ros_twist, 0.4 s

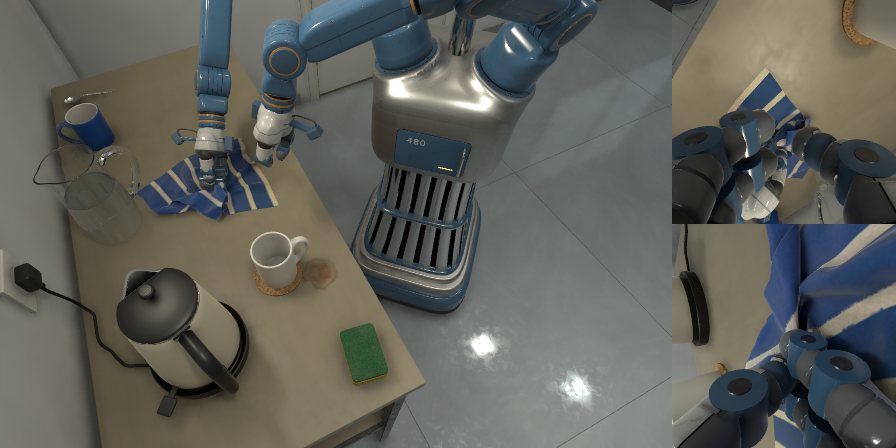R 466 -458 841, 74 18 -64, -61 -22 -76, 0, tips 0 0 113, 17 6 119, -19 6 118. L 456 -284 976, 18 -21 -96, 98 2 18, 10, tips 0 17 116, 15 -15 117, -15 -16 118. Camera 951 52 1584, -51 -22 -83, -33 94 -4

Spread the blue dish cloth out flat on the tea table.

right_twist: {linear: {x: -0.025, y: -0.004, z: -0.017}, angular: {x: -0.26, y: 0.42, z: 0.14}}
right_gripper: {position: 0.000}
right_thumb: {thumb_x: 0.000, thumb_y: 0.000, thumb_z: 0.000}
right_index: {index_x: 0.000, index_y: 0.000, index_z: 0.000}
right_middle: {middle_x: 0.000, middle_y: 0.003, middle_z: 0.003}
left_twist: {linear: {x: 0.000, y: 0.000, z: 0.000}, angular: {x: 0.00, y: 0.00, z: 0.00}}
left_gripper: {position: 0.010}
left_thumb: {thumb_x: 0.000, thumb_y: 0.000, thumb_z: 0.000}
left_index: {index_x: 0.000, index_y: 0.000, index_z: 0.000}
left_middle: {middle_x: 0.000, middle_y: 0.000, middle_z: 0.000}
